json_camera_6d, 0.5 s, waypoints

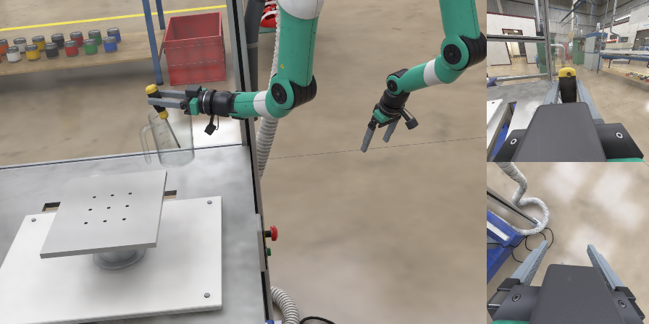R 397 -58 1867, -13 65 75, 83 -34 44, 80. L -237 -176 1687, -94 -12 32, 33 -57 75, 33. Base. Camera 1609, -10 -87 -49
{"right": {"position": [0.397, -0.058, 1.867], "rotation": [-0.546, -0.673, 0.498, 0.828, -0.344, 0.443], "gripper": 0.080}, "left": {"position": [-0.237, -0.176, 1.687], "rotation": [-0.095, -0.810, -0.578, 0.329, -0.574, 0.750], "gripper": 0.033}, "base": [0.000, 0.000, 0.000]}

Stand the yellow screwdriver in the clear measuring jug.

{"right": {"position": [0.397, -0.057, 1.868], "rotation": [-0.548, -0.670, 0.501, 0.828, -0.347, 0.441], "gripper": 0.080}, "left": {"position": [-0.236, -0.153, 1.699], "rotation": [-0.092, -0.812, -0.576, 0.326, -0.571, 0.754], "gripper": 0.000}, "base": [0.000, 0.000, 0.000]}
